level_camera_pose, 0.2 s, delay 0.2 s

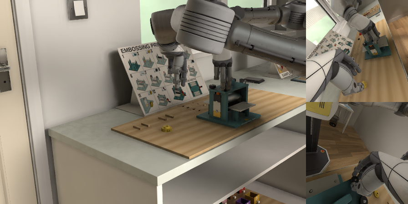R 247 366 1386, 1 100 2, -13 2 -99, 15, tips 16 34 133, 26 65 134, 6 66 134, -11 44 65. L 75 323 1268, 0 100 0, -27 0 -96, 29, tips 15 -28 134, 25 -73 136, 7 -73 135, -11 -44 72. Base. Camera 1281, -1 29 96, 100 3 0
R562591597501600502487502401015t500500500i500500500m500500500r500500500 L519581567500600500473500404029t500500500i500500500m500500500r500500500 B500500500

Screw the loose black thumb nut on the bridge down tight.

R562591597500600501423501436000t501519494i498492498m500490496r500501496 L519581567500600500473500404028
